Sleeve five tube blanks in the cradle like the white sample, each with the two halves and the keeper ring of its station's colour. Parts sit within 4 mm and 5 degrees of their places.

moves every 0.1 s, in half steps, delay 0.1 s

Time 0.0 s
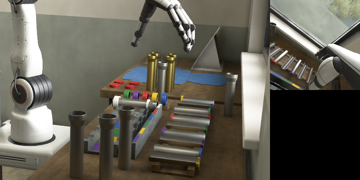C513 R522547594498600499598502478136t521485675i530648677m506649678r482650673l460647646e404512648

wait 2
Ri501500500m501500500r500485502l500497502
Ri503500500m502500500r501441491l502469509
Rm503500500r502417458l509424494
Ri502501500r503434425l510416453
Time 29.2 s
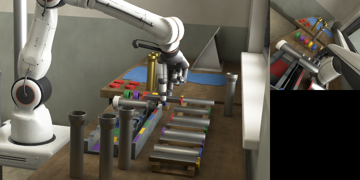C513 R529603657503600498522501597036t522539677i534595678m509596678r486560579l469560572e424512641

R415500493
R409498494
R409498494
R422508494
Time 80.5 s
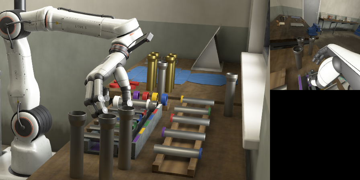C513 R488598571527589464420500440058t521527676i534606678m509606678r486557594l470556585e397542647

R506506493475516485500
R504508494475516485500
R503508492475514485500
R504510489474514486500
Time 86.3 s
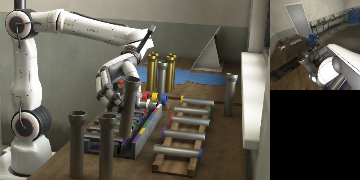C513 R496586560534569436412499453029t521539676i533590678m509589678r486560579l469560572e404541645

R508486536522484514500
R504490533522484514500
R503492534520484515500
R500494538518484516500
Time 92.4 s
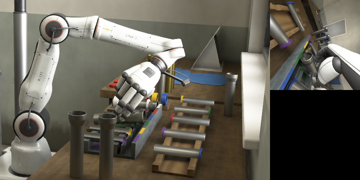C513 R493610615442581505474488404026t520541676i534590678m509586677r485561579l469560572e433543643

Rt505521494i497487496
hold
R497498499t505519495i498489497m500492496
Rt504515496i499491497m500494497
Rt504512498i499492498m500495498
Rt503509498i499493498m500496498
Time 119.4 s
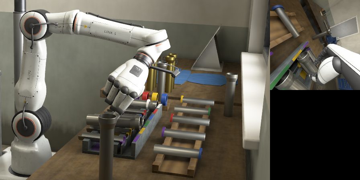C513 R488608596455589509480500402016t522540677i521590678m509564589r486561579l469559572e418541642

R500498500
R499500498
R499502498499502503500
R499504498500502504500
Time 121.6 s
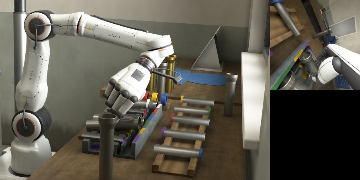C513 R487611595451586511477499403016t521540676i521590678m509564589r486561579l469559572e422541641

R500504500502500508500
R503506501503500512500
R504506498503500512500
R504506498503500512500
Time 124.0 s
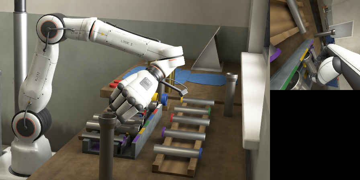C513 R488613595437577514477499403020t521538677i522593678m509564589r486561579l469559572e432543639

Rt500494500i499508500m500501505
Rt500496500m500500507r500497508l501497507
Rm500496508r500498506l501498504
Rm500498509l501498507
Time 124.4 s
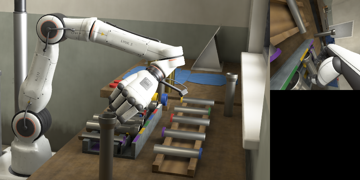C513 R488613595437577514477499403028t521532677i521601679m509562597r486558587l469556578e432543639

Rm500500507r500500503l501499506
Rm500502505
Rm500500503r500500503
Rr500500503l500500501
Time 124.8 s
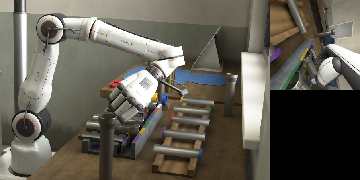C513 R488613595437577514477499403028t521532677i521601679m509562605r486558591l470555584e432543639

Rr500500503
hold
Rr500499502
hold
R498498501499500498500t500498500i500501500
R498488501500500496500t500494500i500505500
R496476500500500491500
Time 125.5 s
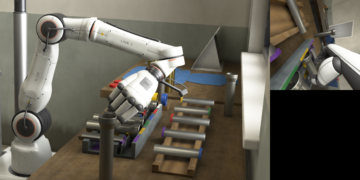C513 R488613595438577514477499403030t521531677i521602679m509561605r486557594l470555584e431543640

R495464498499502487500
R494456496499504483500
R495456489497508479500
R492462484495514476500
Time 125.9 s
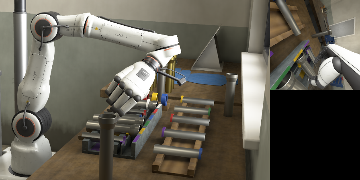C513 R488606595447584515475501403036t521526677i521606679m509562605r486557594l470555584e424542640

R492470477493516475500
R492478477491518476500
R491482476491520476500
R490484474489520476500
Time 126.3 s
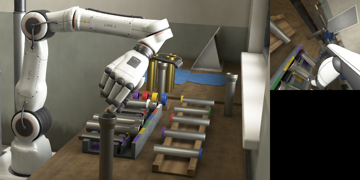C513 R487600590466593515463502407036t521526677i521606679m509562605r486557594l470555584e417541642

R491484476487518477500
R492486477487518477500
R489486476487520477500
R491488476485520478500
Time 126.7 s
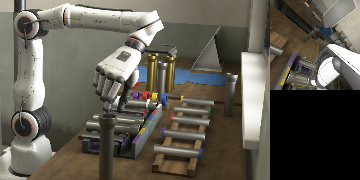C513 R487598585486598511449502414036t521526677i521606679m509562605r486557594l470555584e411541643

R494488478484520479500
R495488480484520479500
R493488479482520480500
R492488477482520480500
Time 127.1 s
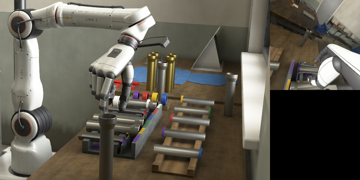C513 R486596579503600500437502422036t521526677i521606679m509562605r486557594l470555584e406541645

R492490477483520482500
R489492476481518482500
R492494477479518483500
R492496477479520483500
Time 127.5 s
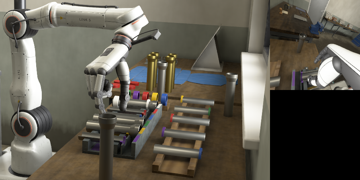C513 R485594573516597484426502432036t521526677i521606679m509562605r486557594l470555584e401542647

R494498477479520483500
R494500477477518484500
R493504475475518485500
R492510473475518485500
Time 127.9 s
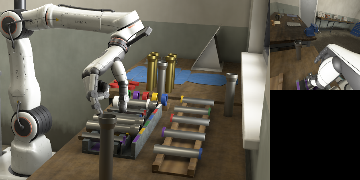C513 R484593567525590465417501444036t521526677i521606679m509562605r486557594l470555584e398542648

R492514473476516487500
R489514472474516488500
R489514472474518488500
R491516471475518489500
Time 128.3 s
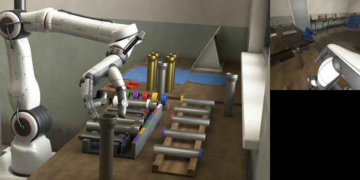C513 R483596560528579445411501455036t521526677i521606679m509562605r486557594l470555584e397542648

R493518470473516490500
R493518470472516491500
R493518470472518491500
R494518468474518492500
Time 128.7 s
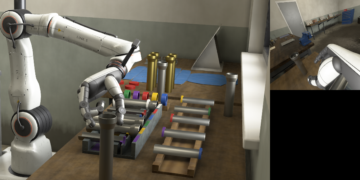C513 R481599552526564427406500466036t521526677i521606679m509562605r486557594l470555584e402542646

R495524460477516493500
R498526453478514495500
R502524451486508498500
R504520456
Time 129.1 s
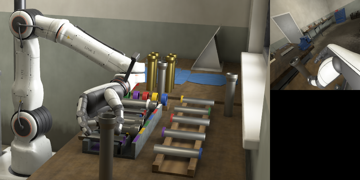C513 R480603542520549415403499477036t521526677i521606679m509562605r486557594l470555584e413541643

R504514465
R503508474
R503504488
hold
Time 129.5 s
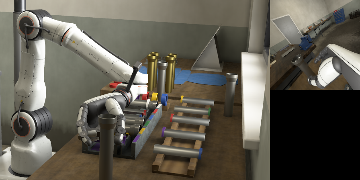C513 R481606535519548415403499478036t521526677i521606679m509562605r486557594l470555584e417541641

hold
hold
R498500496
R501500493
R504500489
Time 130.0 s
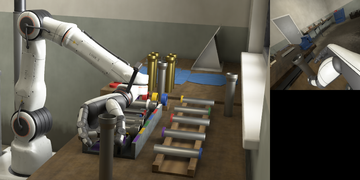C513 R481606534520548415403499477036t521526677i521606679m509562605r486557594l470555584e417541641

R505500487
R507500481
R508500479
R507500481
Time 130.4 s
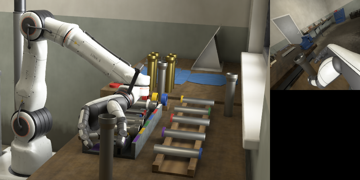C513 R483607531519548415403499477036t521526677i521606679m509562605r486557594l470555584e420541639

R505500487500502500500
R504498489
R501498493
R498500496
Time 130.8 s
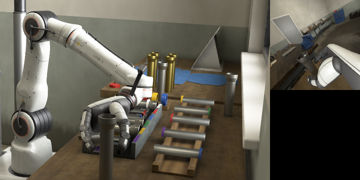C513 R484607528519549415402499478036t521526677i521606679m509562605r486557594l470555584e422542638

hold
hold
R500498500
Rt500505500i500495500
R498498501t500507500i500493500
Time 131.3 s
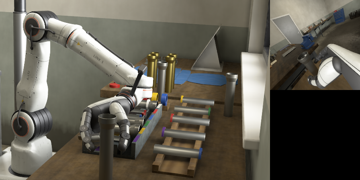C513 R484607527519548415402499478035t521527677i521605679m509562605r486557594l470555584e422542638

R496498500i500493500
Rt500505500i500493499
Rt500504500i500493499
Rt500504500i500494500
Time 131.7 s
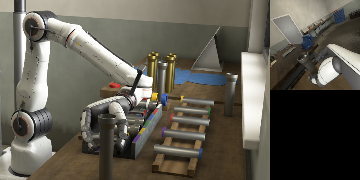C513 R484607527519548415402499478023t521535677i522596678m509561605r486557594l470555584e422542638

Rt500504500i500496500
Rt500504500i500495500
Rt500505500i500494500
Rt500501500i500499500
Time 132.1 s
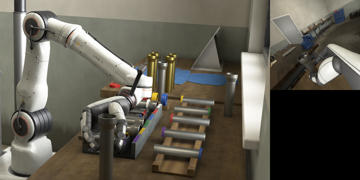C513 R483607527519548415402499478017t521539677i522592679m509561605r486557594l470555584e422542638

Rt501508498i501492498m500500499r500501498l501500499
Rt501517495i502484494m500500496r500500496l501501496
Rt502523493i503478492m500500495r500500496
Rm500500495r500500496l501501496
Ri504478494m500500495r500500496l501501497
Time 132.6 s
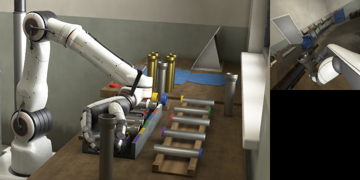C513 R484607527519548415402499478014t521541676i521591678m509562600r486557589l470556580e422542638

Rm500500496r500500496l500501497
Ri503478493m500500496r500501496l500500497
Rt502521494m500500496r500501496l500501497
Rm500500496r500501496l500501497
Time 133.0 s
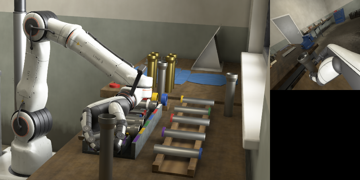C513 R484607527519548415402499478014t521541676i521591678m509562594r486558584l470557576e422542638

R500496500m500500496r499501496l500501497
R498488501
R499476503m500502498r499502498l500501498
R500462504
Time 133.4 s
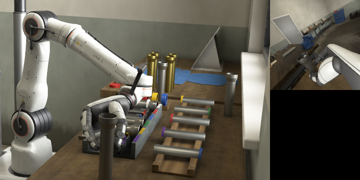C513 R483605527519549415402499478015t520541676i521591678m510563590r486559580l469559573e421542638

R502448508500498500500
R500440513507494501500m500500499r500502499
R498438519512490503500
R496450524518486505500
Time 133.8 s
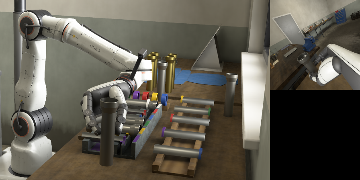C513 R484593530521553418403499474015t520541676i521591678m510564589r486561579l469559572e415541642

R497464526522482505500
R497476526525480506500
R499482527526480508500
R499488527525480511500
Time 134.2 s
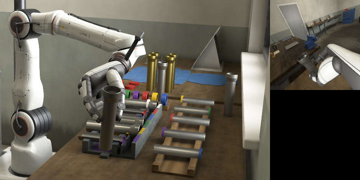C513 R484588537529569433408500460015t520541676i521591678m510564589r486561579l469559572e406541646

R499492527523480511500
R499490527523480511500
R500492529523480511500
R498494529523478511500
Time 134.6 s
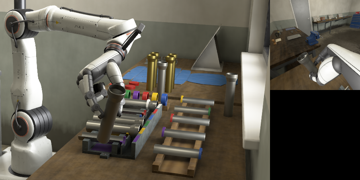C513 R484588544531582452415501447015t520541676i521591678m510564589r486561579l469559572e403542648

R497496528522478514500
R499498527520480515500
R502498528520480515500
R500500529519478518500
